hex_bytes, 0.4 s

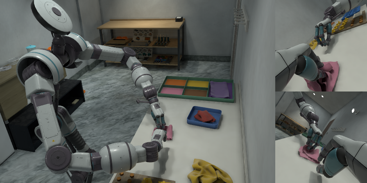R 72 962 1206, 24 81 54, 32 -59 74, 12, tips 22 42 153, 30 74 155, 6 74 154. L 74 980 1377, 10 97 -23, -40 25 88, 0, tips 22 -50 154, 31 -66 156, 6 -61 155. Base. Camera 1024, -3 45 89, 100 7 0

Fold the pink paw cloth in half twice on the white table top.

7F37BE7D0800800800E6180080080080080080080080080085F78A830880733550FFF800800800800800800800800800800800800
